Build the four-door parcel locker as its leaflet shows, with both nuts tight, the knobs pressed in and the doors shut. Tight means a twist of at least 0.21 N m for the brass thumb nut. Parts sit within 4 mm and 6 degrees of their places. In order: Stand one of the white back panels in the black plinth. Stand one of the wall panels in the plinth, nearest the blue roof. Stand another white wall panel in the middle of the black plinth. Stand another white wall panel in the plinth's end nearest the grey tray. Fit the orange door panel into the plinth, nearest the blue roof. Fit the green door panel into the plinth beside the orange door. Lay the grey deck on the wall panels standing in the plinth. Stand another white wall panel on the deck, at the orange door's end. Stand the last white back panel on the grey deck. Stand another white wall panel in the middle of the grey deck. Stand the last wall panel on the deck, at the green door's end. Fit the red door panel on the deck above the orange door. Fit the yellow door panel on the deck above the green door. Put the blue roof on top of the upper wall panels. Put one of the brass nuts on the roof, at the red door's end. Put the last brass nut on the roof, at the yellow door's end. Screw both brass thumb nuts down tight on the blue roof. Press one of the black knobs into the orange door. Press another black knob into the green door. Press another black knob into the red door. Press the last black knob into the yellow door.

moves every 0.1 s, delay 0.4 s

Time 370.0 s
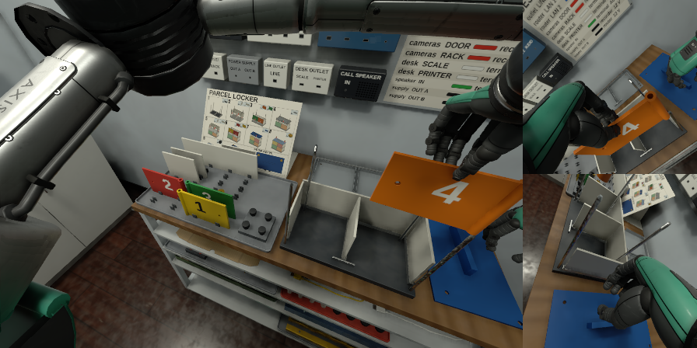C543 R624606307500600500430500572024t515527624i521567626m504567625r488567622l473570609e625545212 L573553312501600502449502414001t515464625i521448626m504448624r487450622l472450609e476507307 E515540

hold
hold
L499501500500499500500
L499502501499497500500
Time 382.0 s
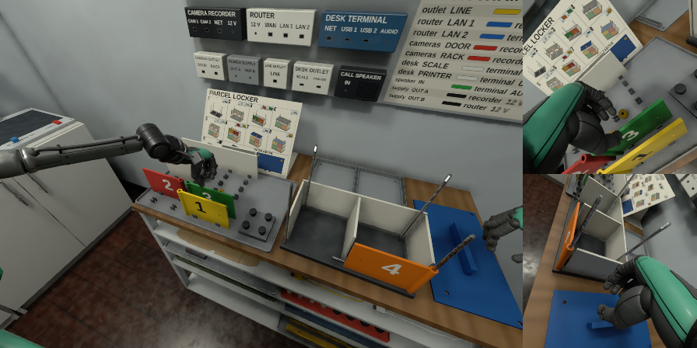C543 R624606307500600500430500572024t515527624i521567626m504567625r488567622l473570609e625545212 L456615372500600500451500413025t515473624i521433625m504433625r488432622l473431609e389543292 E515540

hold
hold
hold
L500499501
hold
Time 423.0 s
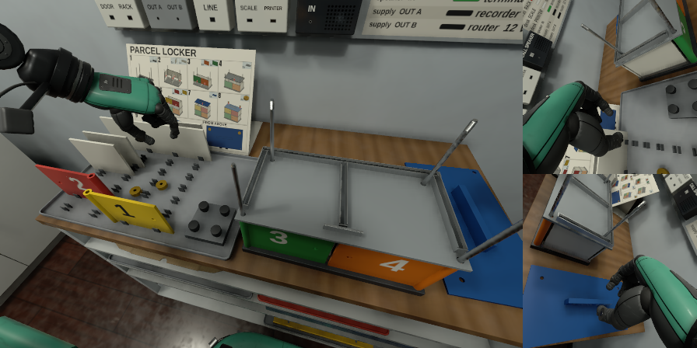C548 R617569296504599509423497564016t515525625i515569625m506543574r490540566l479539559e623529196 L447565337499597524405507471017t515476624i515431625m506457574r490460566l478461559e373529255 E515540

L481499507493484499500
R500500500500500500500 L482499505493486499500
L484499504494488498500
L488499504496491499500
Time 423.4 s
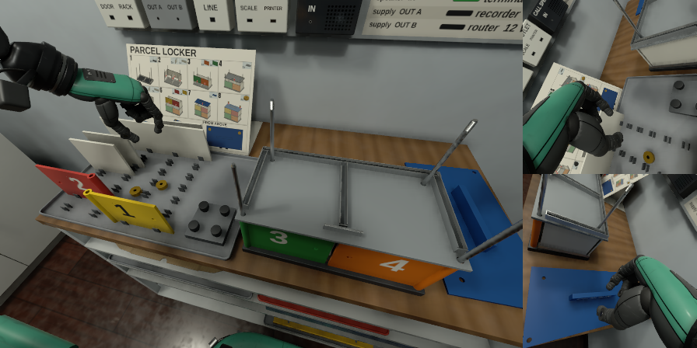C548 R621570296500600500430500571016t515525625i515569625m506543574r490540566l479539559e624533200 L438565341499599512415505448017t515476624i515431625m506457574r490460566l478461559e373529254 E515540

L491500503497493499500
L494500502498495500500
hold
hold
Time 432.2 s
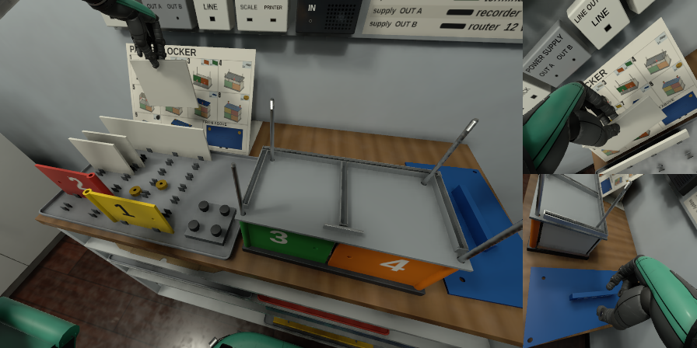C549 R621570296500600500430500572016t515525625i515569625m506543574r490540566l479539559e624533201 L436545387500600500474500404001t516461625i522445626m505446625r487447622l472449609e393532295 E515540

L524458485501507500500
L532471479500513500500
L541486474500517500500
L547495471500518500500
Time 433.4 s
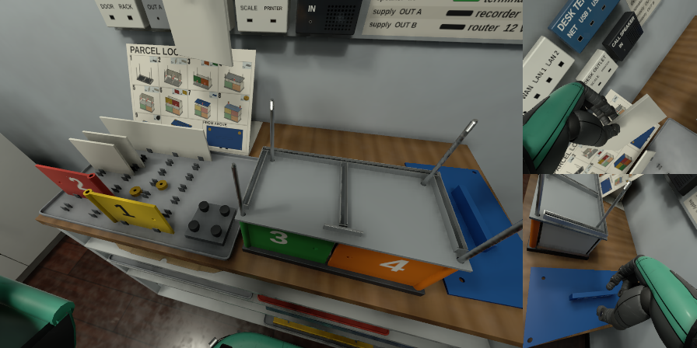C548 R621570296500600500430500572016t515525625i515569625m506543574r490540566l479539559e624533201 L472512365501600500436501423001t516462625i522445626m505446625r487447622l472449609e408519304 E515540

L550502470500517500500e522496508
L550501469500517500500
L551501468500518499500
L551502468499518499500
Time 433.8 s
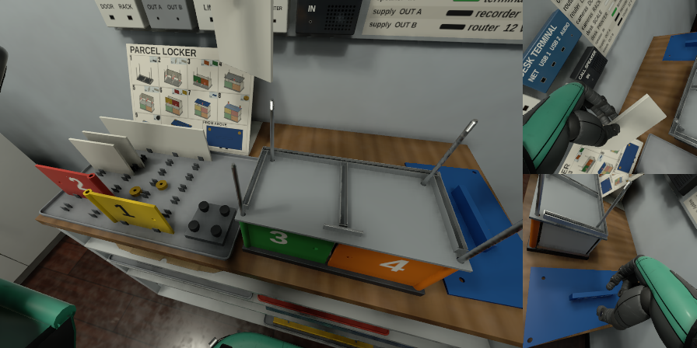C548 R621570296500600500430500572016t515525625i515569625m506543574r490540566l479539559e624533201 L492513353501600500419501442001t516462625i522445626m505446625r487447622l472449609e415520308 E515540

L550502468500517499500
L550503468500517499500
L549502468500517499500t499487495e536495503
L549501469500517500500
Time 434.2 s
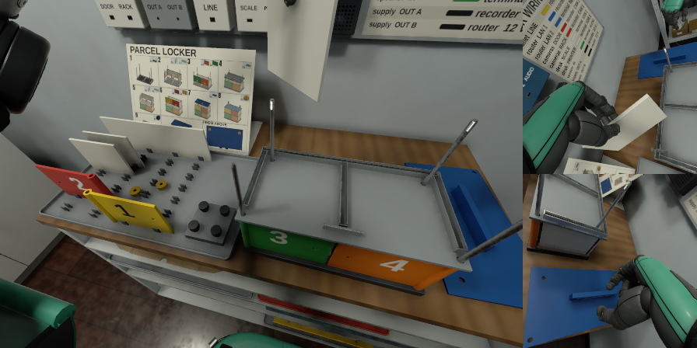C548 R621570296500600500430500572016t515525625i515569625m506543574r490540566l479539559e624533201 L513513340501600500407501464001t516462625i522445626m505446625r487447622l472449609e426518312 E515540

L549500469500517500500
L550501469500517499500
L550501470500517499500
L549500471500517499500
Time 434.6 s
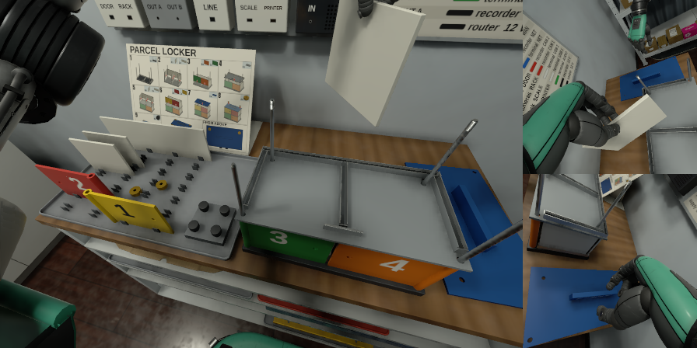C548 R621570296500600500430500571016t515525625i515569625m506543574r490540566l479539559e624533201 L533514327502600500401502487001t515462625i522445626m505446625r487447622l472449609e441518314 E515540

L545500472500516499500e542491486
Re500500500 L541500474500514499500e535489484
L534500478501511499500e528486484
L527503483500509499500e521488486
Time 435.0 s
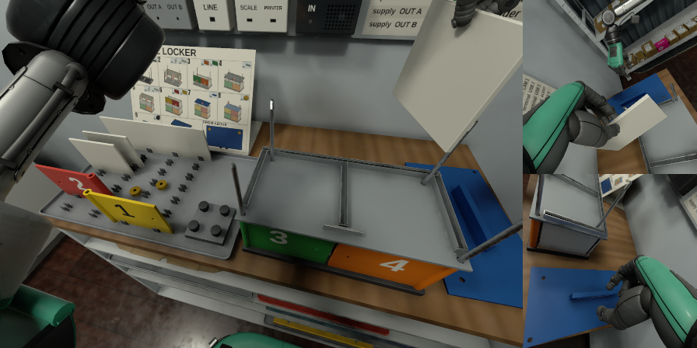C548 R621570296500600500430500571016t515525625i515569625m506543574r490540566l479539559e624533201 L554515314501600499401501511001t515462624i522445626m505446625r487447622l472449609e459515312 E515540

L520498488500507499500e515487487
L513501492500505499500e512495492
L507498495e507496495
hold
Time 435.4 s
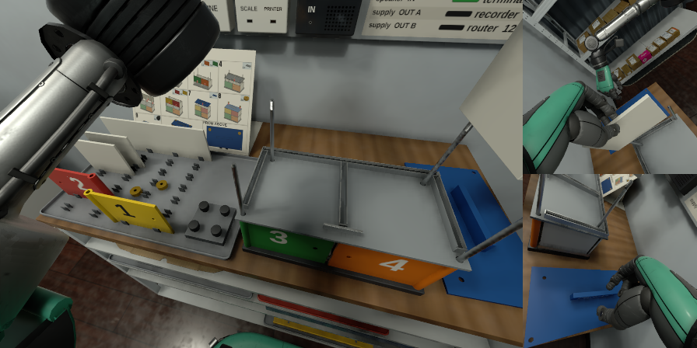C548 R621570297500600500430500571016t515525625i515569625m506543574r490540566l479539559e624534201 L570516305501600499405502530001t515462624i522445626m505446625r487447622l472449609e475512306 E515540

hold
hold
hold
hold
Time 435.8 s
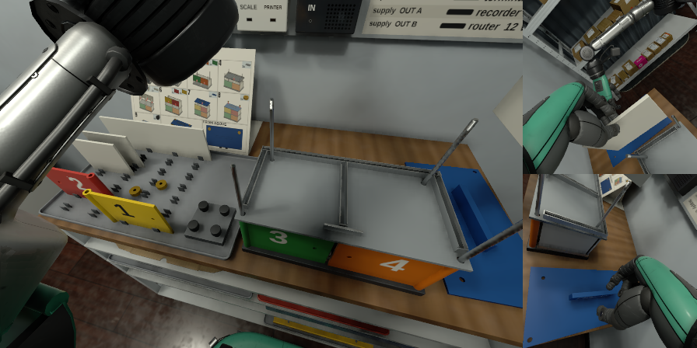C549 R621569296500600500430500572016t515525625i515569625m506543574r490540566l479539559e624533201 L575515301502600499407503536001t515462624i522445626m505446625r487447622l472449609e480507301 E515540

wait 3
L499500498503500499500
L499504496505500498500e490495504
L499514496505500498500e485497507
L500526497503500499500e483497507
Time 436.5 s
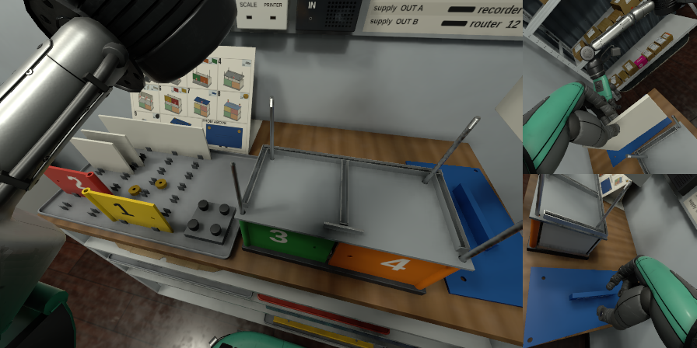C549 R621569296500600500430500572016t515525625i515569625m506543574r490540566l479539559e624533201 L575514301503600499407503536001t515462624i522445626m505446625r487447622l472449609e479507301 E515540

L500538499e482500508
L499543500e485508510
L499543500e488513510
L499540500e492517510
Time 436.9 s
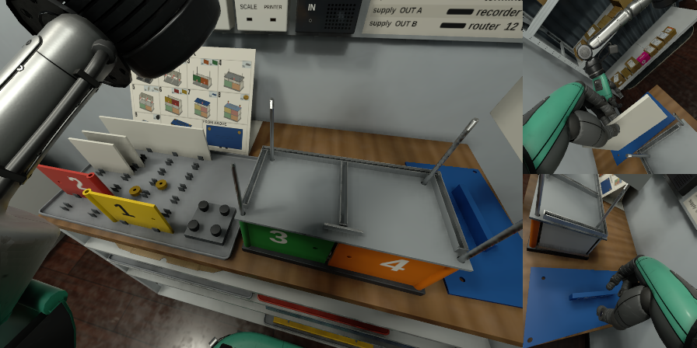C548 R621570296500600500430500572016t515525625i515569625m506543574r490540566l479539559e624534201 L575519300505600505407503536001t515462624i522445626m505446625r487447622l472449609e476506303 E515540

L499533501e494514507
L499525501e495510505
L499520500e497510504
L500513499
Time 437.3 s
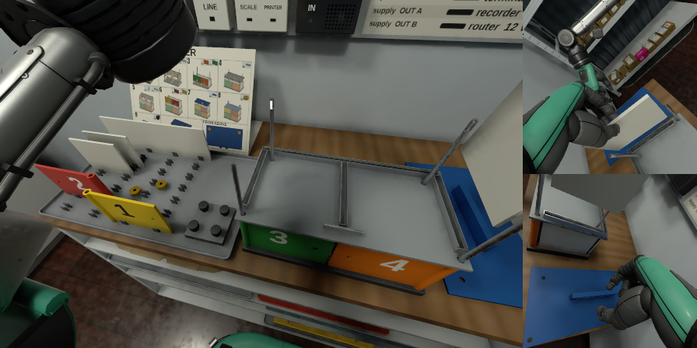C549 R621569296500600500430500572016t515525625i515569625m506543574r490540566l479539559e624533201 L575536300505600505407502536001t515462624i522445626m505446624r487447622l472449609e470508307 E515540

L500506499
hold
hold
hold
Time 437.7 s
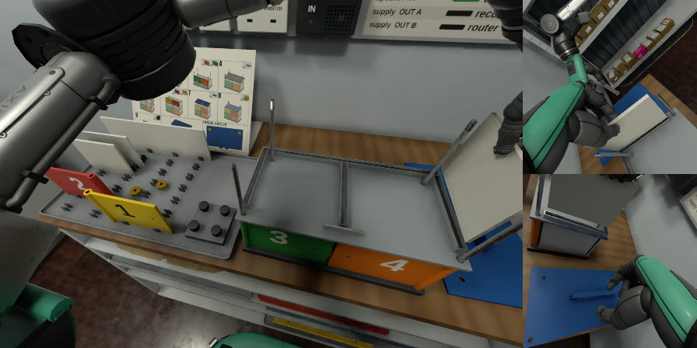C548 R621570296500600500430500572016t515525625i515569625m506543574r490540566l479539559e624533201 L574547301505600505407503536001t515462624i522445626m505446625r487447622l472449609e468514309 E515540

L500500500
L500502501501499500500
L501503500
L500503499
L500503498
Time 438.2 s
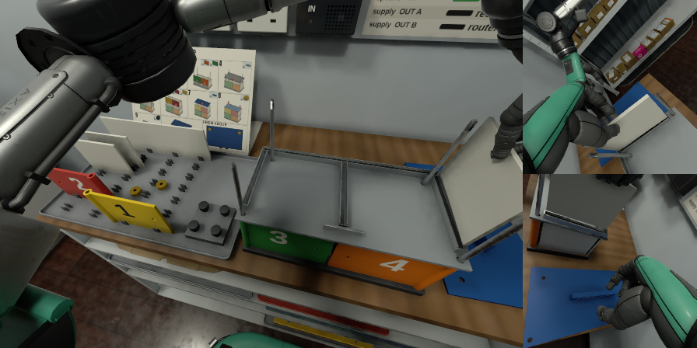C548 R621570296500600500430500572016t515525625i515569625m506543574r490540566l479539559e624533201 L574548300505600505407503536001t515462624i522445626m505446624r487447622l472449609e468515310 E515540

L500503499
L500503499
L500503498
L499503499
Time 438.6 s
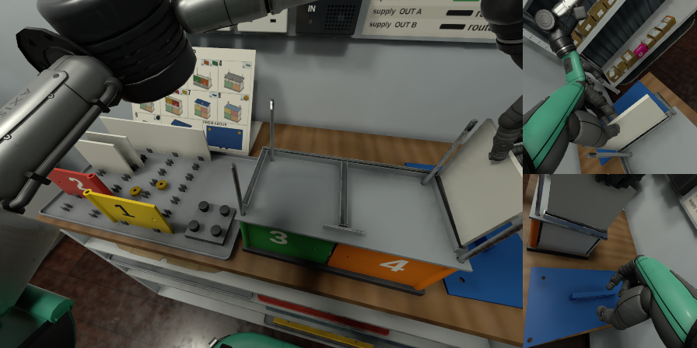C548 R621570296500600500430500572016t515525625i515569625m506543574r490540566l479539559e624533201 L575549300505600506406502535001t515462624i522445626m505446624r487447622l472449609e468515310 E515540

L500503500499500500500
L500503502
L501503503498500500500
L500502503497500501500
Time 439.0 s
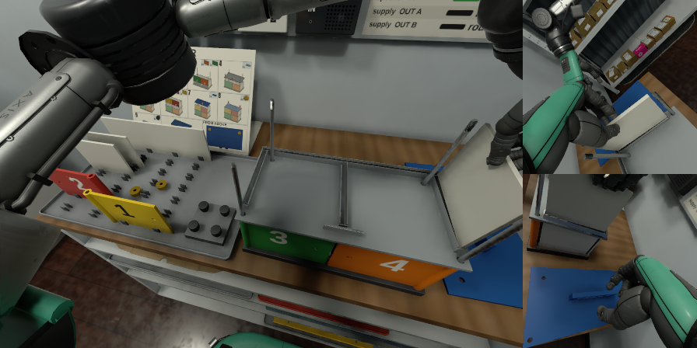C548 R621570296500600500430500572016t515525625i515569625m506543574r490540566l479539559e624533201 L575551300505600506406502535001t515462624i522445626m505446624r487447622l472449609e468516310 E515540

L500502503497500501500
L500502502
L501503502499500500500
L500503501499500500500
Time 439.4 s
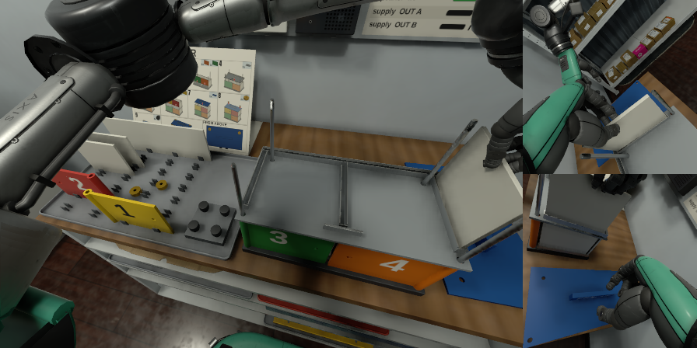C548 R621570296500600500430500572016t515525625i515569625m506543574r490540566l479539559e624533201 L575552300505600504406503535001t515462624i522445626m505446624r487447622l472449609e468517310 E515540

L500502501
hold
hold
Lt500489496i499508497m500502499
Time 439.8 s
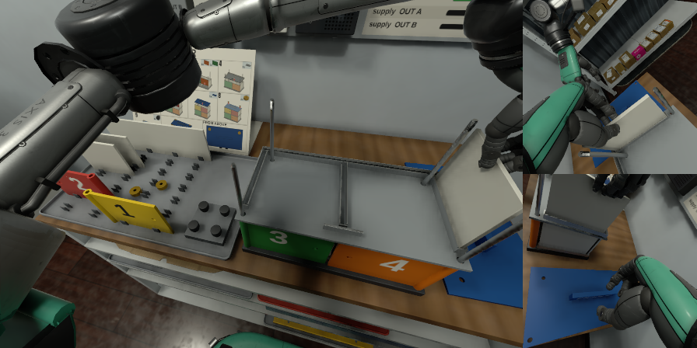C548 R621570296500600500430500572016t515525625i515569625m506543574r490540566l479539559e624533201 L575553301504600501406503535001t515462624i522445626m505446624r487447622l472449609e469519310 E515540

Lt500495499i499504499m500501500r500501500
Lt500501500i500499500m500499500r500499500
Lt500501500i500499500l500499500
L500501500t500501500i500498500m500498500r500498500l500497500
Lt500502500i500498500m500497500r500497500l500496500
Lt500504500i500495500m500495500r500494500l500494500
Lt500509499i500490499m500490500r500492499l500487500
Lt500508500r500491500
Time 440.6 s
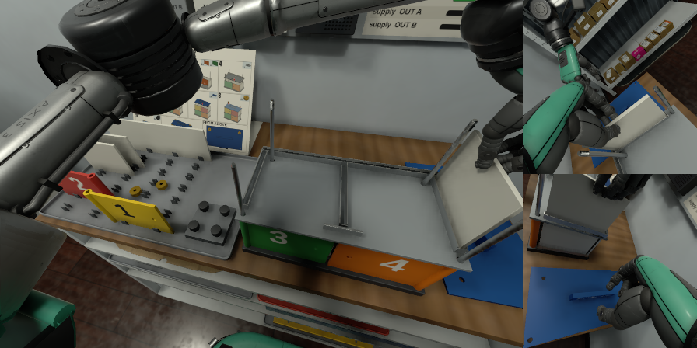C548 R621570296500600500430500572016t515525625i515569625m506543574r490540566l479539559e624533201 L575554302504600501406503535004t515464625i522444626m504445625r487446622l472449609e469519310 E515540

Lm500494501r500492500
Lt500502500l500494500
hold
hold
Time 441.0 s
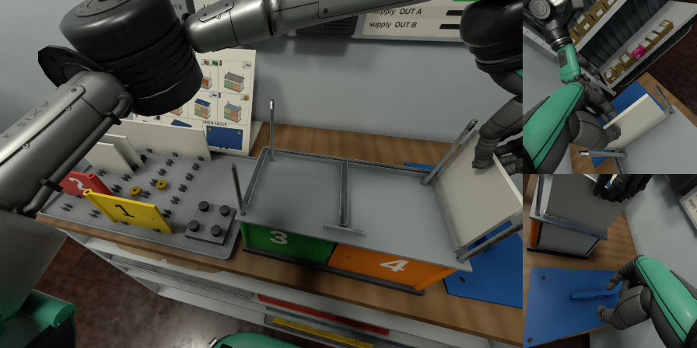C548 R621570296500600500430500572016t515525625i515569625m506543574r490540566l479539559e624533201 L575554302504600501406503535014t515468625i522439626m504439625r487441621l472442609e469520310 E515540

hold
hold
hold
hold
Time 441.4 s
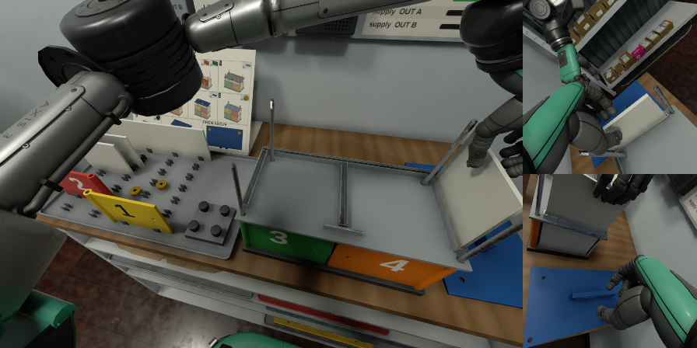C548 R621570296500600500430500572016t515525625i515569625m506543574r490540566l479539559e624533201 L575554302504600501406503535025t515473624i522433625m504433625r487433621l472431609e469520310 E515540

L500495499
L499489499
L499481499
L499476500e503486496
L500473499
L500475499
L500483499
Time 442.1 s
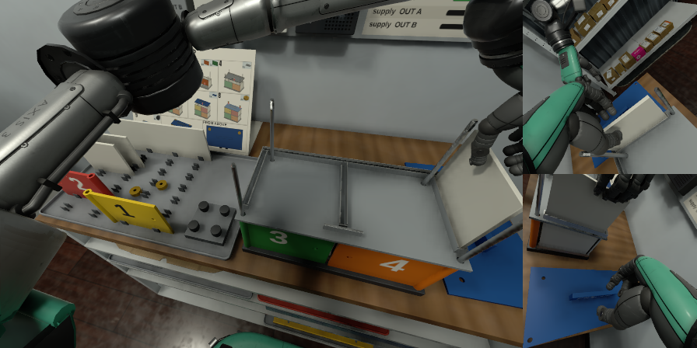C548 R621570296500600500430500572016t515525625i515569625m506543574r490540566l479539559e624533201 L575552302504600501406503535025t515473624i522433625m504433626r487433621l472431609e469519310 E515540

hold
hold
hold
hold
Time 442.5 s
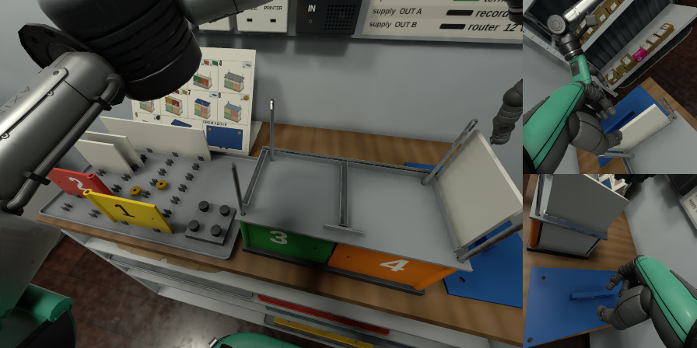C548 R621570296500600500430500572016t515525625i515569625m506543574r490540566l479539559e624533201 L575542301504600501406503535025t515473624i522433625m504433626r487433621l472431609e470514309 E515540

L498490501
L495481503
L486477508500496500500
L475480514500492501500
L463486520500489500500e462489507
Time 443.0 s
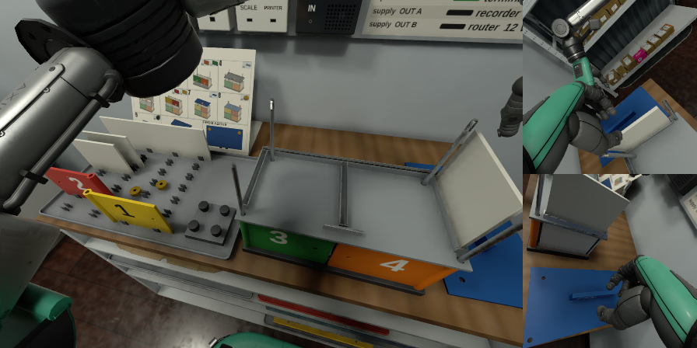C548 R621570296500600500430500572016t515525625i515569625m506543574r490540566l479539559e624533201 L575540301504600501406503535025t515473624i522433625m504433626r487433621l472431609e470513308 E515540

L454494524499487500500
L449501525499486500500
L449504525499486501500
L450506524500486501500e450502500
